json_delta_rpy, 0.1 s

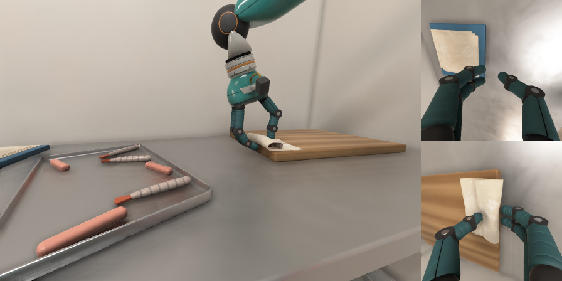R 504 -253 882, -3 -34 -94, 9 94 -34, 32, tips 0 -25 145, 12 24 147, -12 24 146. L 495 322 938, 24 0 -97, -97 1 -24, 21, tips 0 20 145, 12 -18 147, -12 -18 147. Base. Head -18 12. Camera 184 -29 958, 93 -30 -21, -31 -95 0

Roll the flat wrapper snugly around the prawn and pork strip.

{"right": {"position": {"x": -0.4, "y": -0.9, "z": -1.0}, "rotation": {"roll": 0.6, "pitch": 0.3, "yaw": 0.0}}}
